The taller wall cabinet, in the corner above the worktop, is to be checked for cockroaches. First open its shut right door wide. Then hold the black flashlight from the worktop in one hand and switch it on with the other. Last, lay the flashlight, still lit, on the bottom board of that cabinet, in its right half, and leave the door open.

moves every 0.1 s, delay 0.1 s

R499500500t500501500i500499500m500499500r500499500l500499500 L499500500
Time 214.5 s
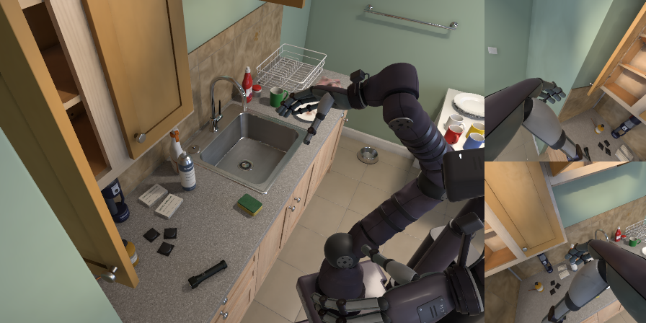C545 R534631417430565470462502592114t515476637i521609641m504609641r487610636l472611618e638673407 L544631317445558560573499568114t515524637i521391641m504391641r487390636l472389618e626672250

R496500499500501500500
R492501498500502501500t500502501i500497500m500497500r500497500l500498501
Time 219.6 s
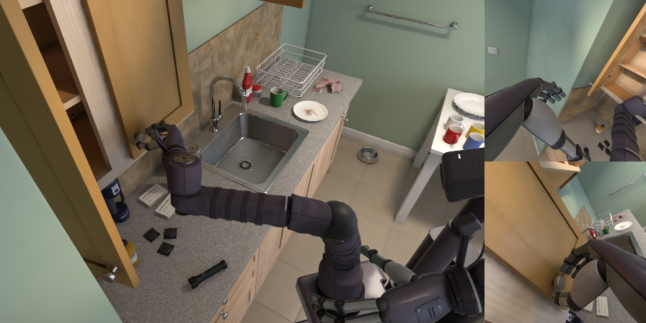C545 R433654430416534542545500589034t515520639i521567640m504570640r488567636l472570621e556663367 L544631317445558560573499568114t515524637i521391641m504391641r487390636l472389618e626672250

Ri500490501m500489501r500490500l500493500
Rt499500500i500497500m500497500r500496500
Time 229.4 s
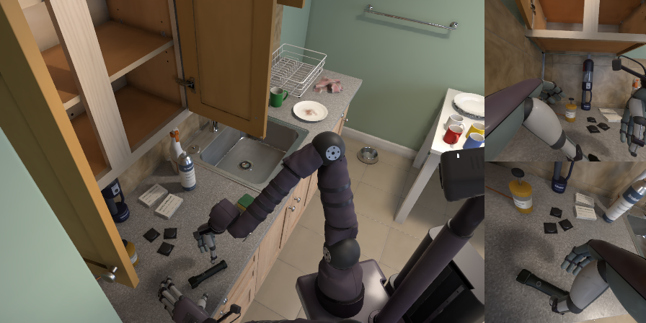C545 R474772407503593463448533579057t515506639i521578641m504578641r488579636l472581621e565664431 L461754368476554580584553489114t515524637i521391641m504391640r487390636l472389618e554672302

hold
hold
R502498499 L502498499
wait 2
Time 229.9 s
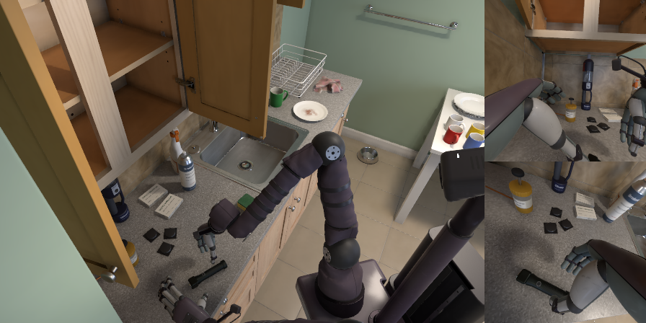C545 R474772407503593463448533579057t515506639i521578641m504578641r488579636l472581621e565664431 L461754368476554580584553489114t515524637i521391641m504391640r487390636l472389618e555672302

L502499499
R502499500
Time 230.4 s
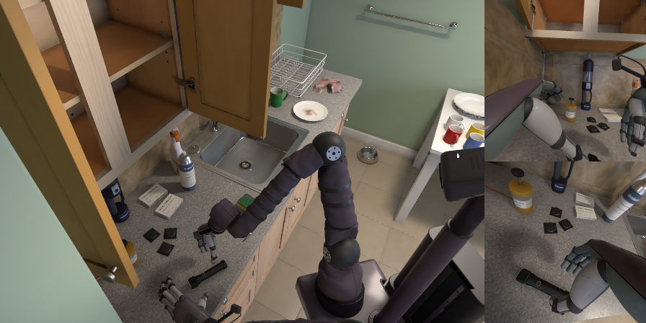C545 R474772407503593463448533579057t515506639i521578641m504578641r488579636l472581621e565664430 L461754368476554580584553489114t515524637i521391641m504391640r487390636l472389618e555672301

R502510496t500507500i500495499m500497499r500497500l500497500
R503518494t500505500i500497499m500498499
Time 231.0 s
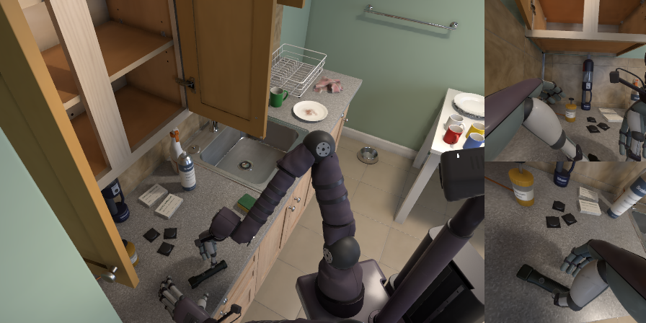C545 R474782404503593463448533579042t515515639i521571640m504575640r488573636l472575621e559671441 L461754368476554580584553489114t515524637i521391641m504391640r487390636l472389618e555672301

R502523489t500502500i500497500m500497500r500497500l500497500
R502519492t501512498i500492499m500494499
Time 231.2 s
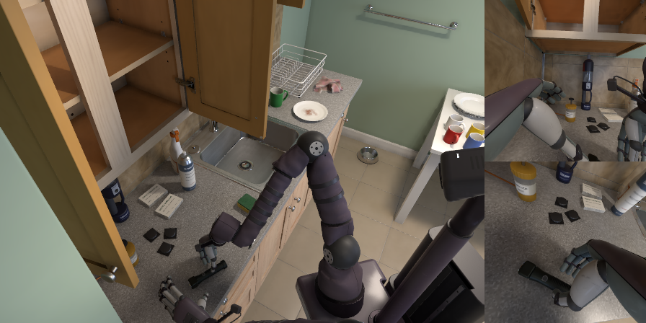C545 R475786403504593463447533578040t515516640i521569640m504571641r488571636l472573621e555675444 L461754368475554580584553489114t515524637i521391641m504391640r487390636l472389618e555672301

R502513494t500504500i500496500m500495500r500495500l500495500
R502508496t499502500i500497501m500496500r500495500l500495500
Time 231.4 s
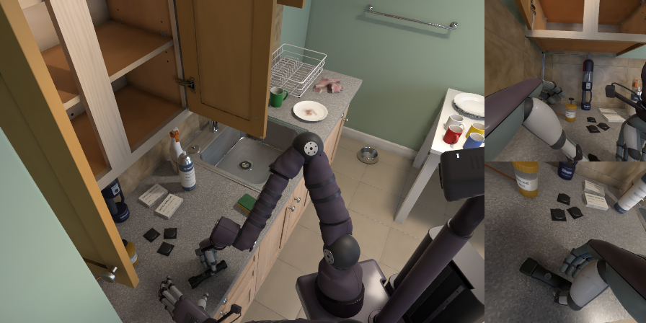C545 R475789401504593463447533578027t516523639i521564639m504567640r488569636l472571621e553678446 L461754368476554580584553489114t515524637i521391641m504391640r487390636l472389618e555672301

R502504497t499496501i500498501m500496500r500495500l500495500
R502502498i500496500m500495500r500495500l500495500
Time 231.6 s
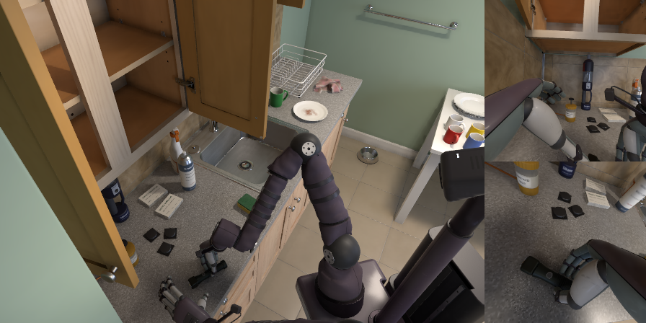C545 R475790401504593463447533578029t515521639i521563640m504565640r488565636l472568621e553678447 L461754368476554580584553489114t515524637i521391641m504391640r487390636l472389618e555672301

R502501499i500495500r500495500l500495500
R501501499t500499500i501500500m500496500r500495500l500495500
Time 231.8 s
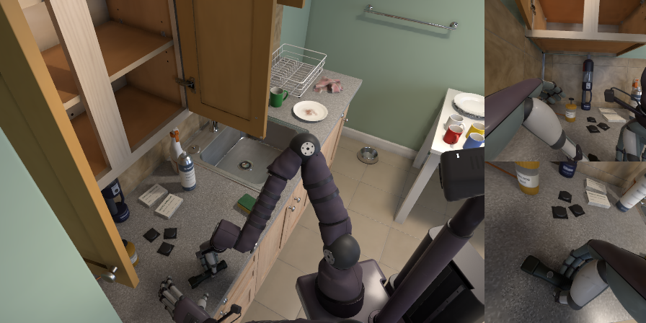C545 R475790401504593463447533578027t515520639i521561641m504562640r488562636l472564621e552679447 L461754368476554580584553489114t515524637i521391641m504391640r487390636l472389618e555672301

R501501499i500501500m500495500r500495500l500495500
Ri500502500r500495500l500495500
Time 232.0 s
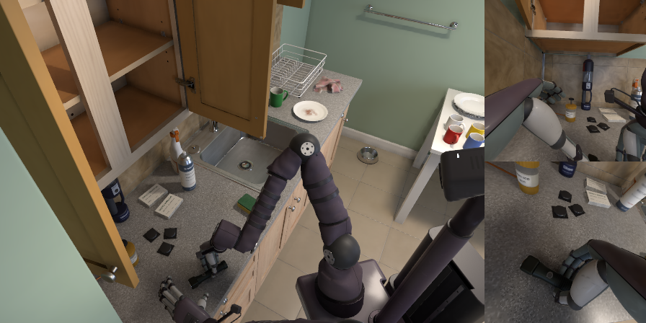C545 R475791401504593463447533578027t515519639i521561640m504559640r488559636l472561621e552679447 L461754368476554580584553489114t515524637i521391641m504391640r487390636l472389618e555672301

Rm500496500r500495500l500495500
Rt501514497i499493498m500499499r500498499l500499500
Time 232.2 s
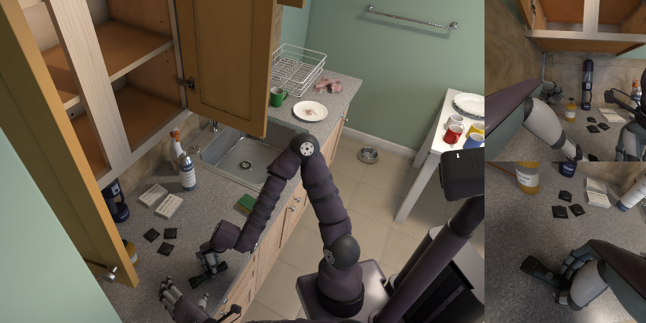C545 R475791401504593463447533578027t515518640i521562641m504557640r487556636l472558621e552679447 L461754368476554580584553489114t515524637i521391641m504391640r487390636l472389618e555672301

Rt502529492i499486495m501496497r500497499
Rt503539487i499482493m501492496r501495498l500501500
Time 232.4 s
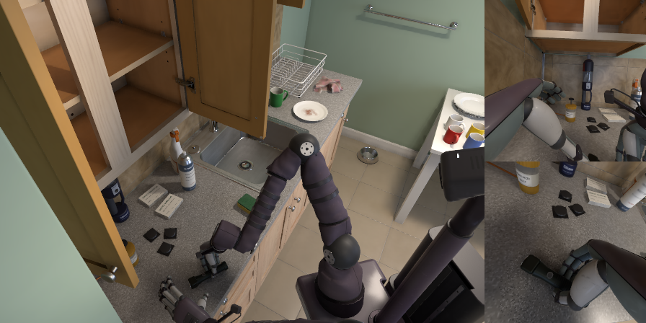C545 R475791401504593463447533578022t516522639i521559640m504558640r487557636l472558621e552679448 L461754368476554580584553489114t515524637i521391641m504391640r487390636l472389618e555672301

Rt502535488
R501499499t502535488i499481493m500489496r501494497l500498500 Lt506497501i500497499m500499500
Lt534476504i501485495m500489500r500496500
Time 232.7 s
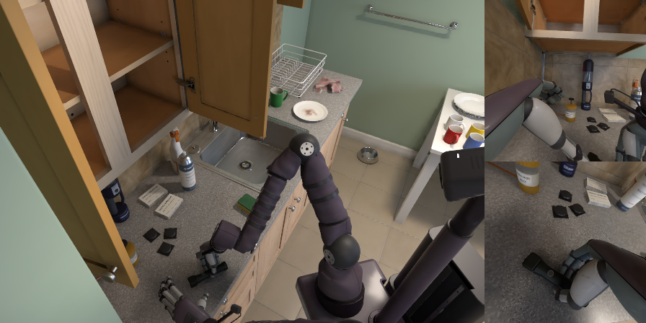C545 R475791401504593463447533578021t516523639i521559640m504558640r488557636l472558621e552679447 L461754368476554580584553489114t515524637i521391641m504391641r487390636l472389618e555672301

Lt564439492i504466484m500470496r499486497l498494497
Ri498481492 Lt561406468i505465480m500457489r497472492l494490493
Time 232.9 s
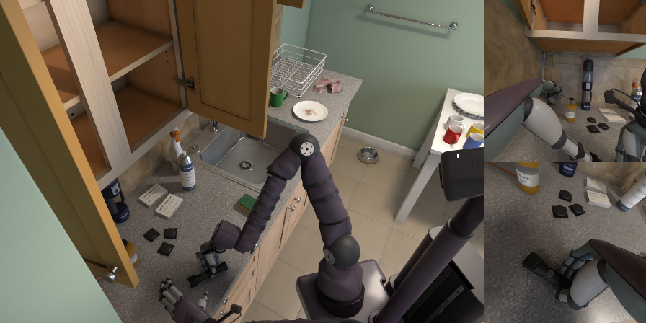C545 R475791401504593463447533578021t516523639i521559640m504557640r488556636l472556621e552679447 L461754368476554580584553489114t541509641i522379637m504382641r487387636l472389618e555672301

Lt519395448i504472479m500460482r495462482l490482486
Lt479420455r496472485l490482483
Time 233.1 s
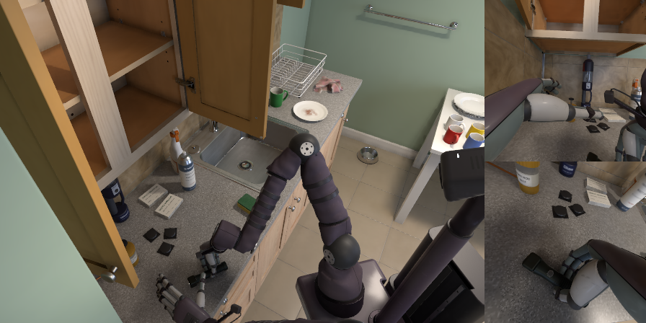C545 R475791401503593463447533578021t516523639i521559640m504557640r488556636l472556621e552679448 L461754368476554580584553489077t590443618i526353622m504349633r485365630l468383615e555672301

Li501491491m500488489r498484487
Lt484487493i501498498m500496496l497495494
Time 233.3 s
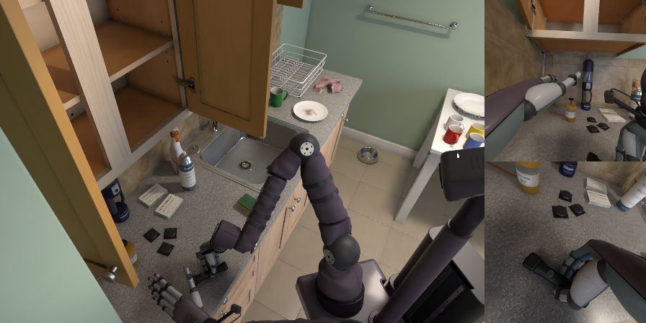C545 R475791401503593463447533578021t516523639i521559640m504557640r488556636l472556621e552679448 L461754368476554580584553489035t572389587i527344613m504336623r482346618l461370604e555672301

Lt495503506i502508508m500528518r500510508l499500500
Lt493513515i502522519m501600519r504568525l502527515
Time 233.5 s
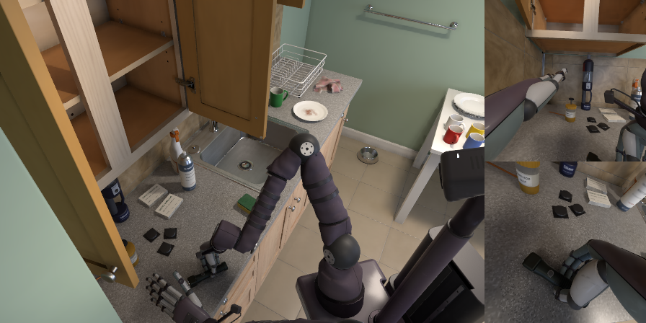C545 R475791401503593463447533578021t516523639i521559640m504557640r488556636l472556621e552679448 L461754368476554580584553489030t563384584i527343612m504334621r482343615l460370603e555672301

Lt485520518i502528521m501629468r508619492l511580508
Lt476521513i501528517m501589424r508604438l517595465
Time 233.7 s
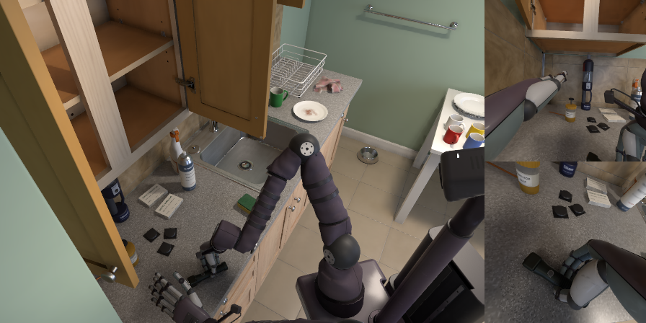C545 R475791401503593463447533578021t516523639i521559640m504557640r488556636l472556621e552679448 L461754368476554580584553489000t558393596i529358626m505411644r485394639l462390617e555672301

Lt480514508r505550430l514559439
Rt500535488 Lt490507502i500509505r501507463l506516454
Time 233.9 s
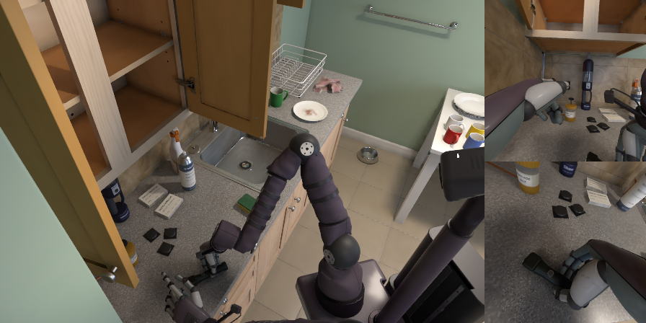C545 R475791401503593463447533578021t516523639i521559640m504557640r488556636l472556621e552679448 L461754368476555580584553489000t540406605i530377637m505470580r491472586l475467590e555672301

Li500504502m500499494r500500491l502500484
Lt500502500i500502501r500500497l501499494
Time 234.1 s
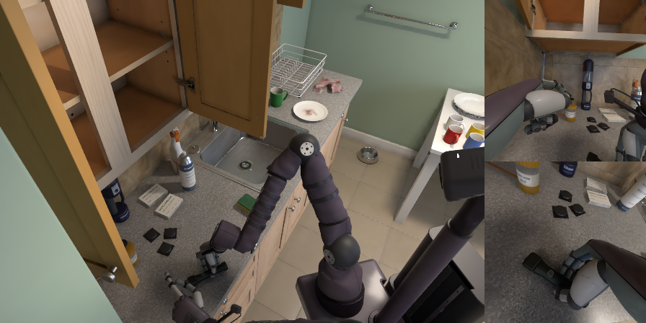C545 R475791401503593463447533578021t516523639i521559640m504557640r488556636l472556621e552679448 L461754368476555580584553489000t535410606i530381640m505469569r491473567l478471562e555672301

R501495500 L502499500t500501500r500500497l500499495
R501486500 L504500502t499501500l500499497
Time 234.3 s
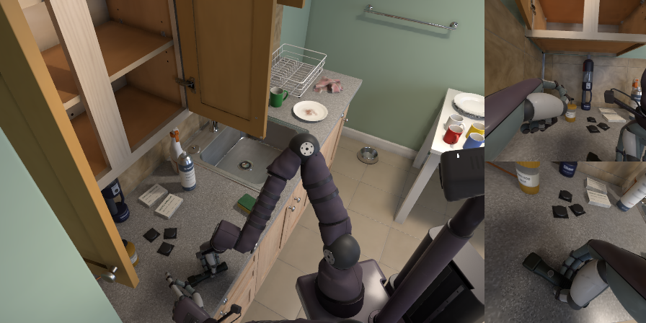C545 R475791401503593463447533578021t516523639i521559640m504557640r488556636l472556621e552679447 L461754368476554580584553489000t535411606i530383640m505468567r491473566l479470558e555672301

R501477501502497500500e512482485 L508502507r500500497
R500470503507492501500e515478479 L512505513500499501500r500499498
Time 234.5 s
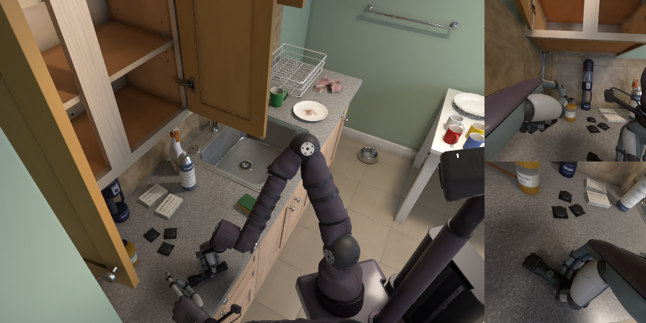C545 R475789401504593463447533578021t516523639i520559640m504557640r488556636l472556621e554677445 L462754368476554580584553489000t535411606i530383640m505468567r491473564l479470556e555672302

R499468506511486501500e516478477 L516508518499499502500r500499498
R498468509513483502500e516479477 L520511522499499502500
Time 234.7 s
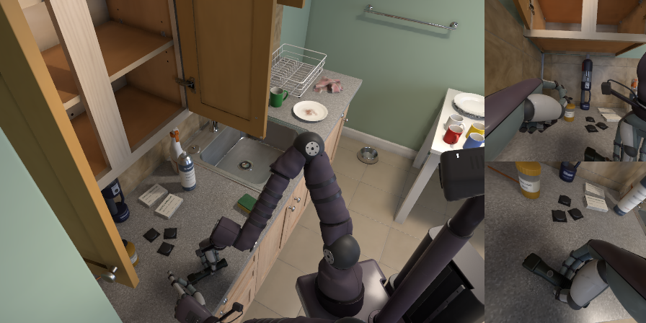C545 R475784402505594467443529577021t516523639i520559640m504557640r488556636l472556621e557673441 L464755371475554580584554490000t534411606i530382640m505468567r491472562l479470556e555672304

R497470512514482502500e517480477 L522512525499499502500r500499499
R496472516514481502500 L522513527499499502500
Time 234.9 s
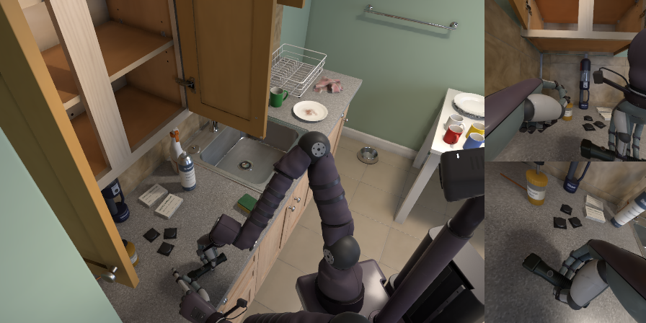C545 R474779404507597475435523572021t516523639i520559640m504557640r488556636l472556621e560669437 L467757375474555580583555490000t534411606i530382640m505468567r491472562l479470556e555672307

R496475518514481502500 L522513527499499502500
R496478521514482502500 L522513528498499502500
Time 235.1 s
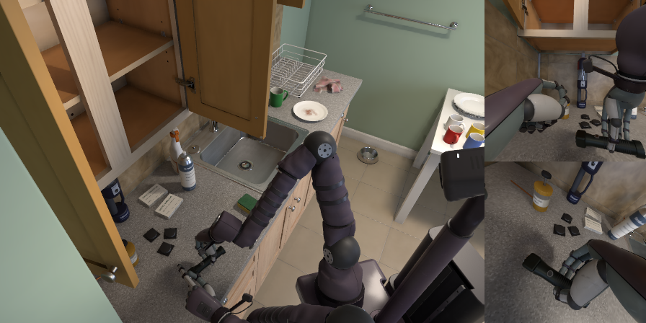C545 R473774407508598484427517566021t516523639i520559640m504557640r488556636l472556621e563666433 L470759379473555579582556490000t534411606i530382640m505468567r491471561l479470556e555672311

R496481523514482502500t499535488r501496499 L522513527498498502500
R496483525514482502500 L522514527499498502500
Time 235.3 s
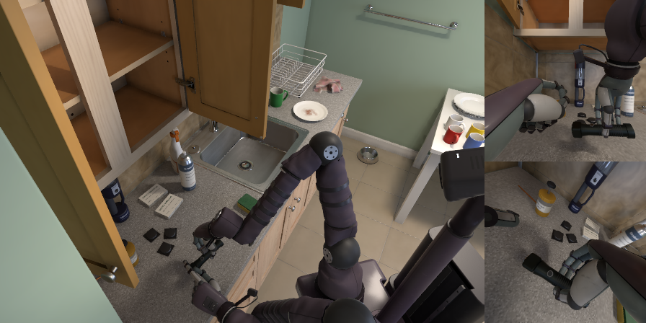C545 R472771411508599493420511559021t516523639i520559640m504557640r488556636l472556621e565663428 L474762384472555578582557490000t534411606i530383640m505468567r491471561l479470556e556673315

R495485526514481502500 L522515528499499502500
R495488527514482503500 L521514528499499502500e501507530
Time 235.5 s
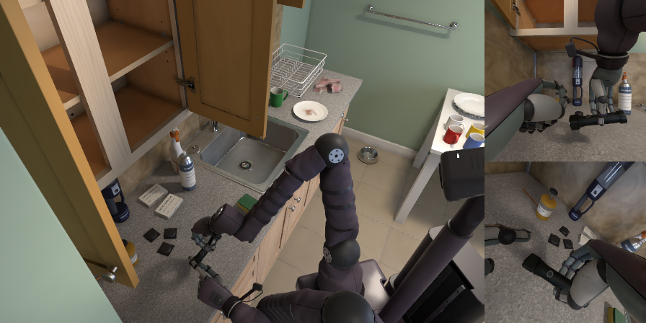C545 R471769416508600503414505551021t515523639i520559640m504558640r488557636l472556621e568660423 L477764389470555578581557491000t534411606i530382640m505468567r491471561l479470556e556674319

R495490527514482503500 L520515527499499502500e502508530
R496492527514482503500e506494482 L519515528499499502500
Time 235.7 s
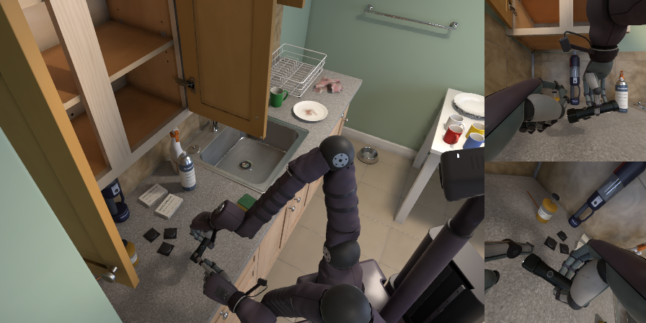C545 R470767422505599512409500541021t515523639i520559640m504558640r488557636l472556621e569658418 L480767394469555577581558491000t534412606i530382640m505468567r491471561l479470556e556675324

R497493524513484502500 L517516526499499502500
R498495519510487501500 L514515524
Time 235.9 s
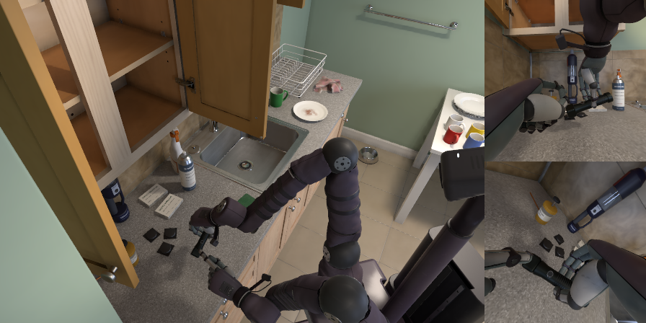C545 R469766427502598520405496531021t515523639i520559640m504558640r488557636l472556621e570658416 L483770398468556577580559491000t534412606i530382640m505468567r491471561l479470556e556677329

R499496512506492501500 L509513519
R500498506503496501500 L505510514
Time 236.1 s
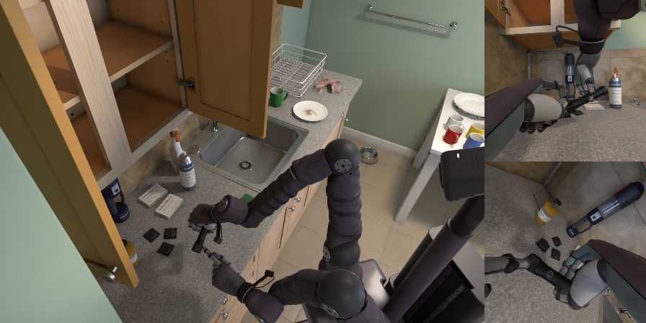C545 R468765430500597526403494524021t515523639i520559640m504558640r488557636l472556621e570657415 L486772402467556576580560491000t534412606i530383640m505468567r491471561l479470556e556679332

R501498502 L503507508
hold
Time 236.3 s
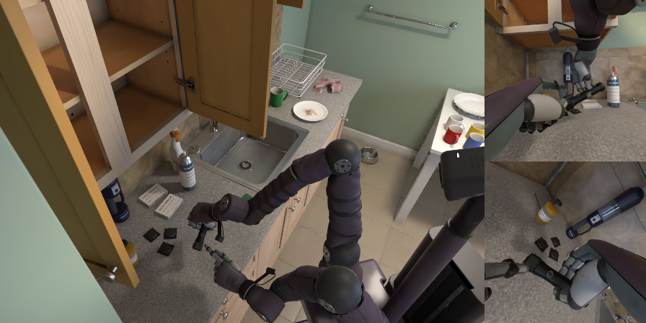C545 R468765432499596528403493522021t515523639i520559640m504558640r488557636l472556621e570657415 L486774405467556576580560491000t534412606i530383640m505468567r491471561l479470556e555680334

hold
hold
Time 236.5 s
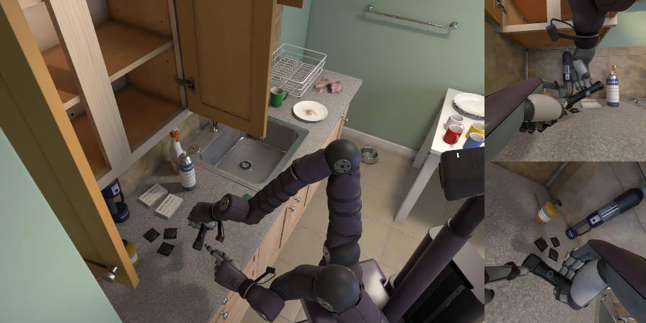C545 R468765432499596528403493521021t515523639i520559640m504558640r488557636l472556621e570657415 L486775405467556576580560491000t534412606i530382640m505468567r491471561l479470556e555680334

L498497508
L494494517
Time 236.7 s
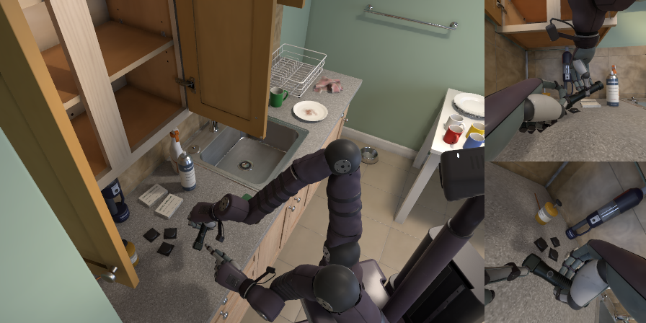C545 R468765432499596528403493522021t515523639i520559640m504558640r488557636l472556621e570657415 L486775406467556576580560491000t534412606i530382640m505468567r491471561l479470556e555680335

L492494524
L491497525
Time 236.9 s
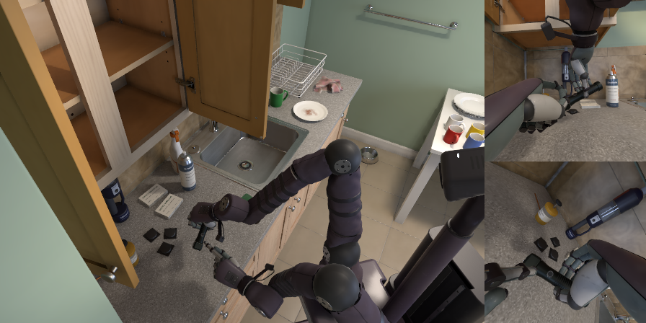C545 R468765432499596528403493522021t515523639i520559640m504558640r488557636l472556621e570657415 L484774410467556576580560491000t534412606i530382640m505468567r491471561l479470556e555681336

L493502521
L494507517
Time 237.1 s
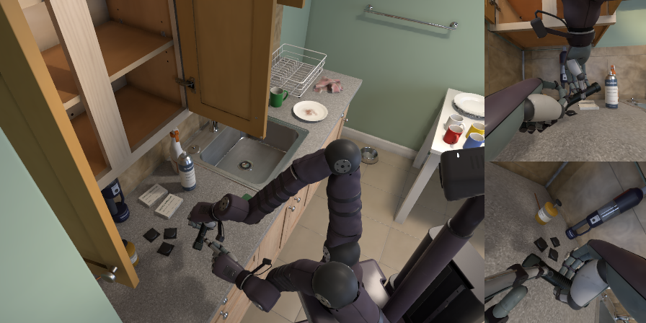C545 R468765432499596528403493522021t515523639i520559640m504558640r488557636l472556621e570657415 L483774414467556576580560491000t534412606i530382640m505468567r491471561l479470556e555683338

L496508511
L497508507
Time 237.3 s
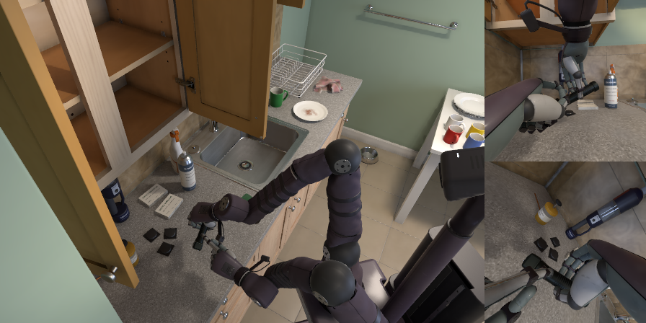C545 R468765432499596528403493522021t515523639i520559640m504558640r488557636l472556621e570657415 L482776417467556576580559490000t534412606i530382640m505468567r491471561l479470556e554685340

L498507505
L499506503
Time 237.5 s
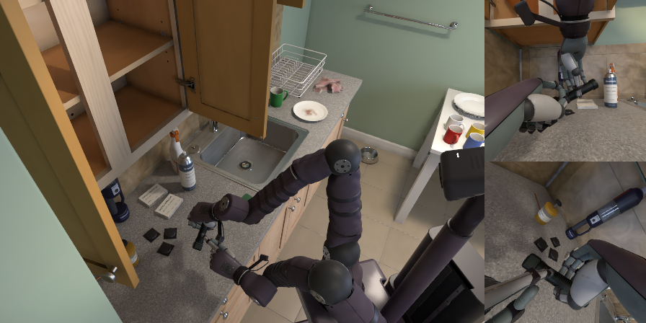C545 R468765432499596528403493522021t515523639i520559640m504558640r488557636l472556621e570657415 L481777418467556576580560491000t534412606i530382640m505468567r491471561l479470556e553686340

L500504502
L500501500
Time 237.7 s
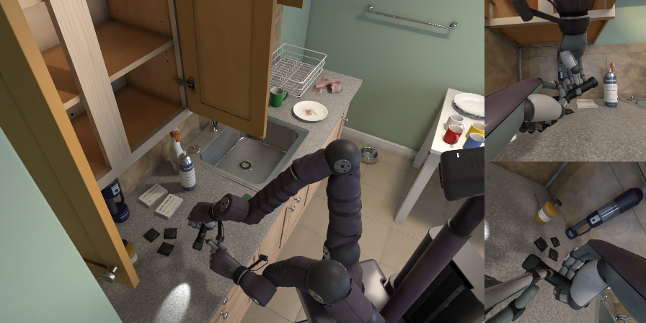C545 R468765432499596528403493522021t515523639i520559640m504558640r488557636l472556621e570657415 L481778418467556576580560491000t534412606i530382640m505468567r491471561l479470556e553687341

L502496497
L502491493
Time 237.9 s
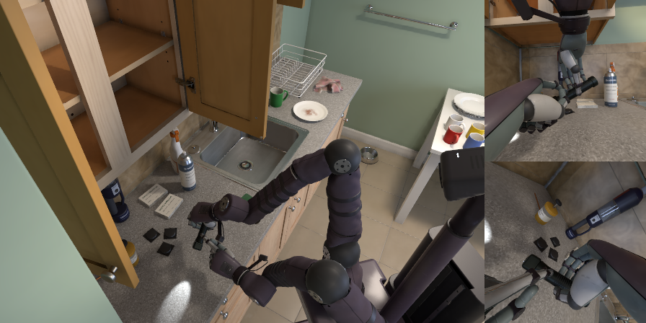C545 R468765432499596528403493522021t515523639i520559640m504558640r488557636l472556621e570657415 L481778418467556576580560491000t534412606i530382640m505468567r491471561l479470556e553687341

L499484485
L495480476e506483483
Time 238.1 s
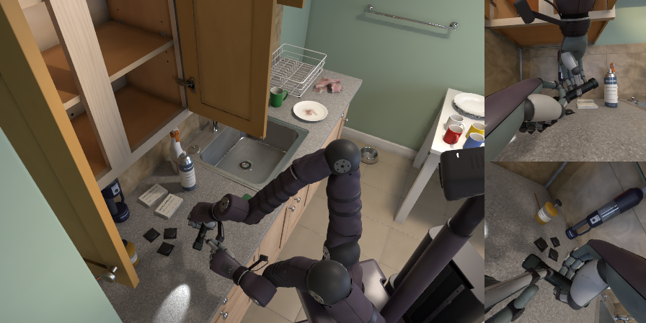C545 R468765432499596528403493522021t515523639i520559640m504558640r488557636l472556621e570657415 L481776416467556576580560491000t534412606i530382640m505468567r491471561l479470556e553685339

L488478468
L481480464
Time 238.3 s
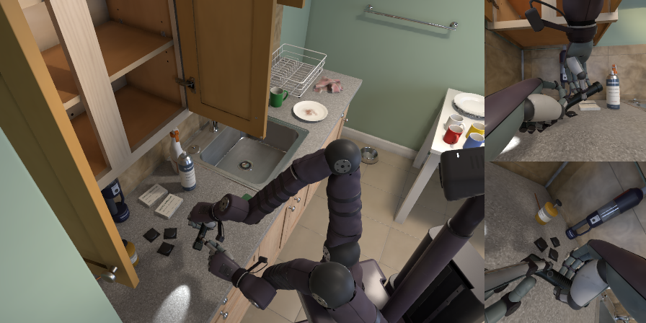C545 R468765432499596528403493522021t515523639i520559640m504558640r488557636l472556621e570657415 L479772412467556576580560491000t534412606i530382640m505468567r491471561l479470556e554682336

L475484461
L472487461
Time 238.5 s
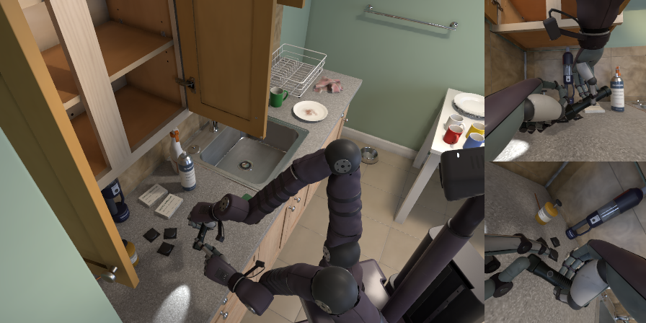C545 R468765432499596528403493522021t515523639i520559640m504558640r488557636l472556621e570657415 L475769405467556576580560491000t534412606i530382640m505468567r491471561l479470556e553680331

L473490465
L477493472
